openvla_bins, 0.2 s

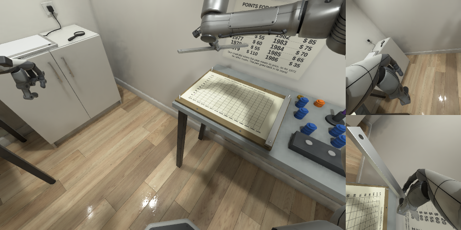R 194 -308 686, 49 50 71, -22 -72 66, 7, tips 17 34 122, 21 66 124, 7 49 68, -11 46 60. L -463 -83 524, 0 68 74, 11 73 -67, 21, tips 15 -25 122, 17 -77 124, 6 -47 80, -11 -44 71. Base. Camera 1275, 0 -67 -74

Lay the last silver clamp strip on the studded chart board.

118 133 129 128 110 107 0 128 128 128 128 128 128 128 128 128 128 128 128 128 128 128 128 128 128 52 128 128 128 128 128 128 128 128 128 128 128 128 128 128 128
